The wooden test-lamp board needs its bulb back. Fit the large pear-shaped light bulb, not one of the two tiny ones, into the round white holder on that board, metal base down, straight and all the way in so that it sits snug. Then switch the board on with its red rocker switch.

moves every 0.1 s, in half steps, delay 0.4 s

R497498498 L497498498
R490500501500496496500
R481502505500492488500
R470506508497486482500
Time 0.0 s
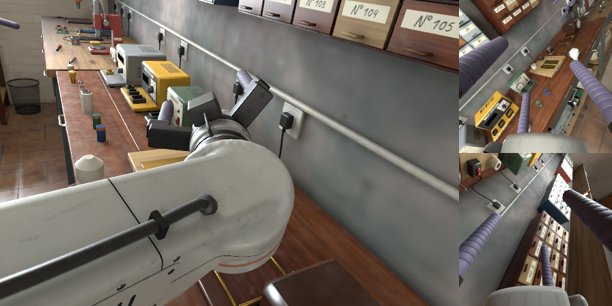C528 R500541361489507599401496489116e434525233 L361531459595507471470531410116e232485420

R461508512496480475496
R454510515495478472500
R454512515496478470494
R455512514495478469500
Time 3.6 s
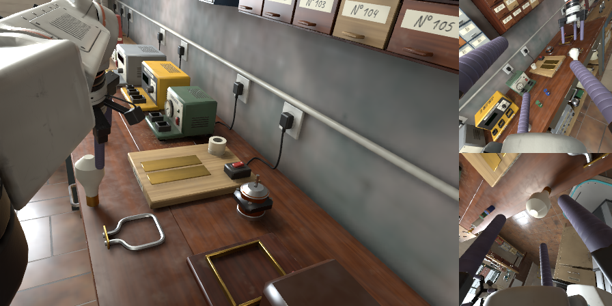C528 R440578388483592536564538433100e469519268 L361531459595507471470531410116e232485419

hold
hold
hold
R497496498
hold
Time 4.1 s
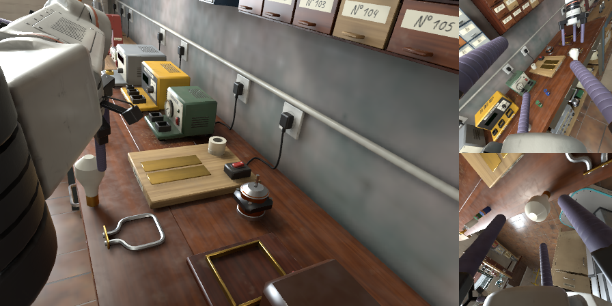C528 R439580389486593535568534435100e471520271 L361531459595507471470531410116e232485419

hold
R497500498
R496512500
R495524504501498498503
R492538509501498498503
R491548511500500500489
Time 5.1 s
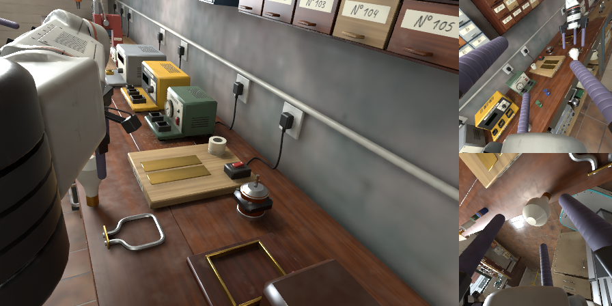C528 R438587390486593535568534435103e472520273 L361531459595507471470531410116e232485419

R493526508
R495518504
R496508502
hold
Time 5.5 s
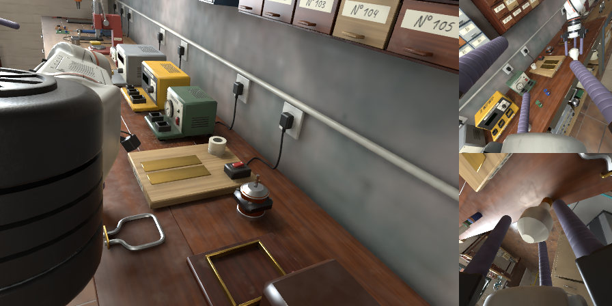C528 R437598394486593534568534435078e475523279 L361531459595507471470531410116e232485419

hold
R498498499500500500467
hold
hold
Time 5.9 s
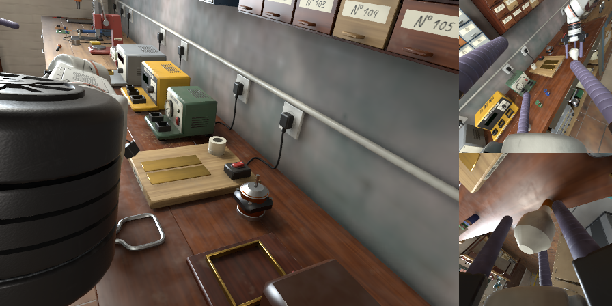C528 R436602395486593534568534435078e477524282 L361531459595507471470531410116e232485419

hold
hold
hold
R499476497
R499450497
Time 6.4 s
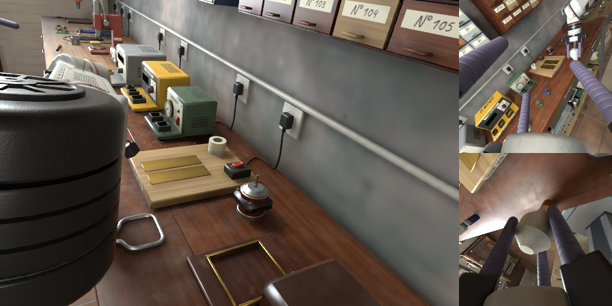C528 R436602395486593534568534435059e477524282 L361531459595507471470531410116e232485419

R497434498
R497434498
R498444499
R498460499
R498480499
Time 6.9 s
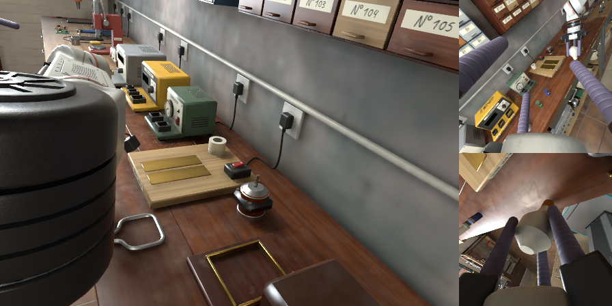C528 R436597395486593535568534435059e476524281 L361531459595507471470531410116e232485419

R498492499
hold
hold
R514492515500508500500
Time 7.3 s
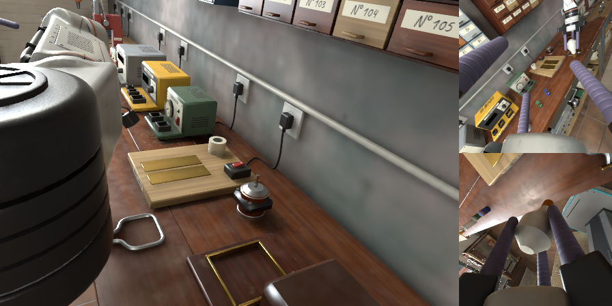C528 R436586395486593535568534435059e476523280 L361531459595507471470531410116e232485419

R533484535500518500500
R551478555500526500500
R565476567501532498500
R569476572501534498500
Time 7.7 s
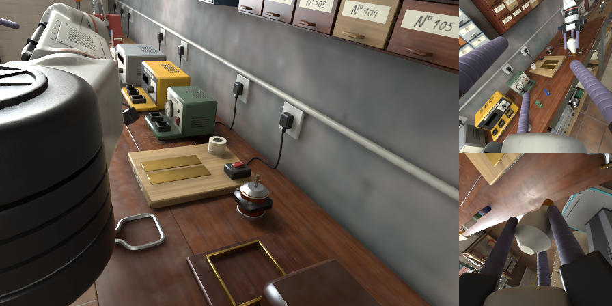C528 R436584395486593534568534435059e476523280 L361531459595507471470531410116e232485419

R571478573501534498500
R571480573501536498500
R571482573501536498500
R571484573502536497500e507520576 Le501502503
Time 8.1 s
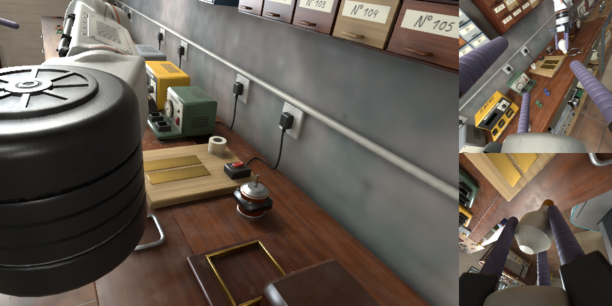C528 R447580406492593536555534424059e479526289 L361531459595507471470531410116e232485419

R574488572502536497500
R572494571501536498500
R573494574501534498500
R571498573502534497500
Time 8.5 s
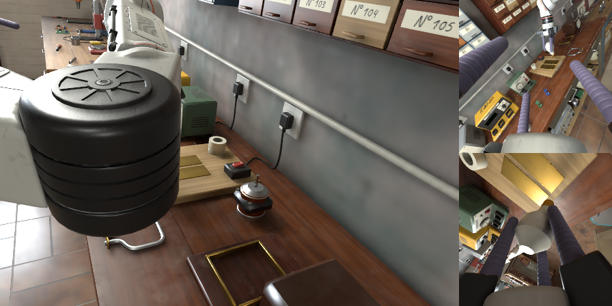C528 R463577423502593536533534412059e482529304 L361531459595507471470531410116e232485419

R572500571502536497500e489514584
R572504571502536497500e484516588
R570508570502534497500e480510588
R561506563502530497500e477504579
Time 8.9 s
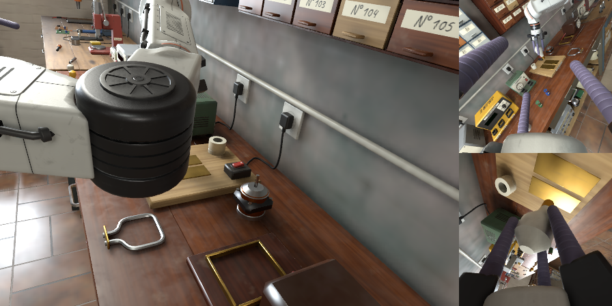C528 R479575439511593534509533406059e483532321 L361531459595507471470531410116e232485419

R552506551502526497500e476506569
R539504536502520497500
R527502525502514497500
R514498512
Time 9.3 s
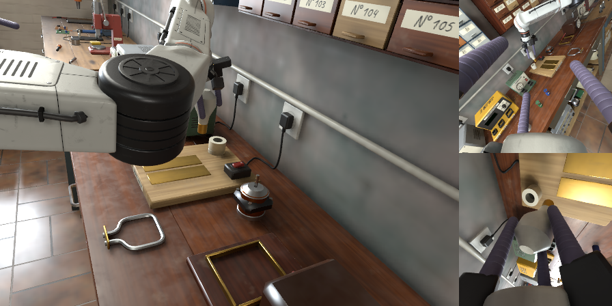C528 R495577455520593530484533407059e479534339 L361531459595507471470531410116e232485419

R503498502501502498500
R499498497
hold
R498500496
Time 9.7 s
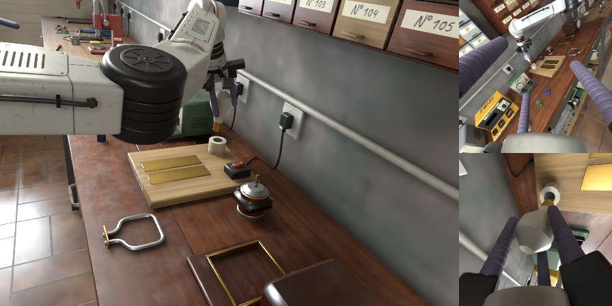C528 R504579465525593526470533411059e475534351 L361531459595507471470531410116e232485419

R498512492
R497522489
R498526492
R498522496
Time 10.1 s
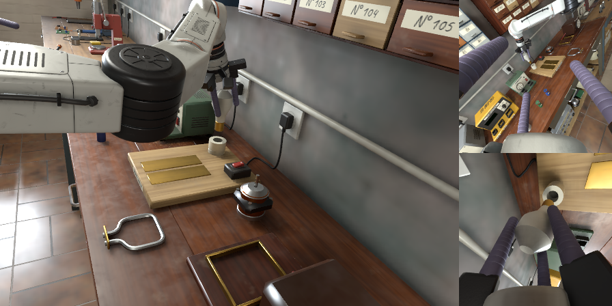C528 R505579465526593527470534411059e475534352 L361531459595507471470531410116e232485419

R499518497
R498516499
R497518498
R497518498e495518509
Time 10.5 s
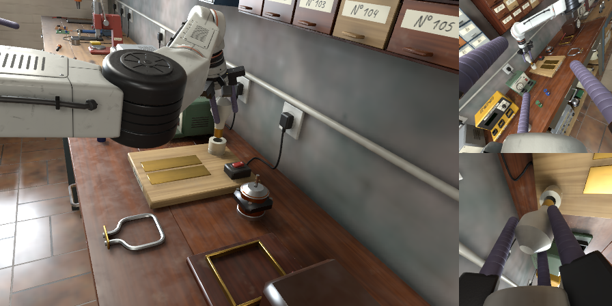C528 R505583464526593526470534411059e476536350 L361531459595507471470531410116e232485419

R499518497e496514507
R498520499e496510507
R498516499
R497514498
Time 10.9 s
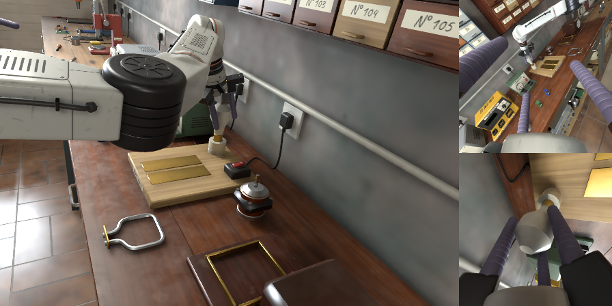C528 R505589464526593526470534411059e476537349 L361531459595507471470531410116e232485419

R497508498
R497508498
R498506499
R498502499499500502500
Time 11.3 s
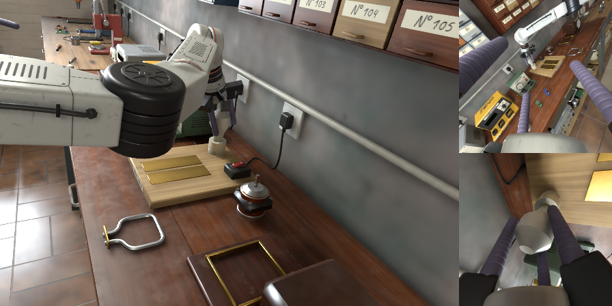C528 R505593464526593526470534411059e475539349 L361531459595507471470531410116e232485419

hold
hold
R497500498
hold
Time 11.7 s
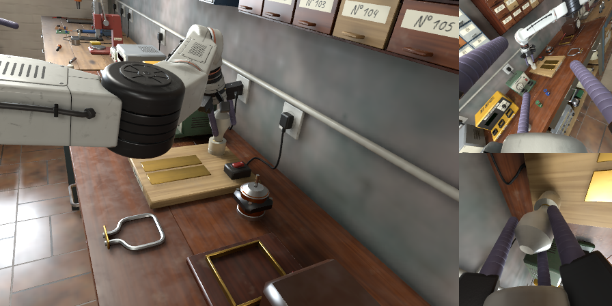C528 R505593464526593527470534411059e476539349 L361531459595507471470531410116e232485419

R497500498500500500531
hold
R497498498
hold
hold
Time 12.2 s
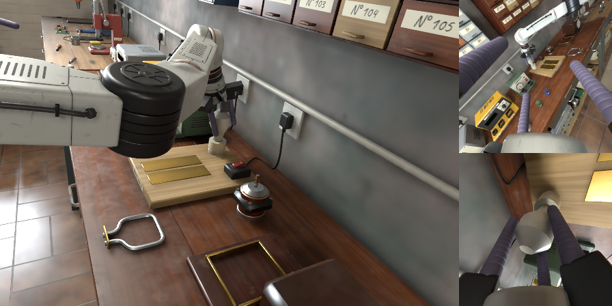C528 R505593464526593527469534411059e476539349 L361531459595507471470531410116e232485419

hold
hold
hold
R493476492
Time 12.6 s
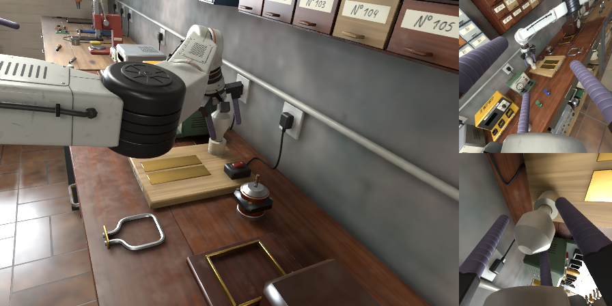C528 R505593464526593527469534411090e476539349 L361531459595507471470531410116e232485419

R486450485
R479426476e506482490
R478414471e506478490
R489412459e509472480
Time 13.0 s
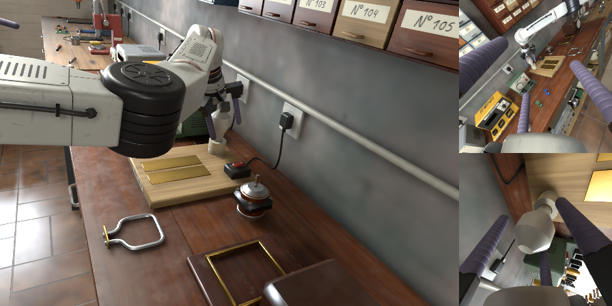C528 R505593464526593526469534411090e476539349 L361531459595507471470531410116e232485419

R504424445497500501485e511478469
R529450434
R550472425497500501460
R563492423498500499460
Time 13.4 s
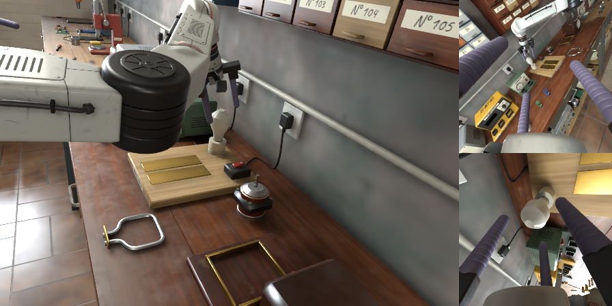C528 R501577459526593527470535411090e478535345 L361531459595507471470531410116e232485419

R563506426498498499460
R557532441497498501460
R547558458497500501468e502518473
R533578482498500499500
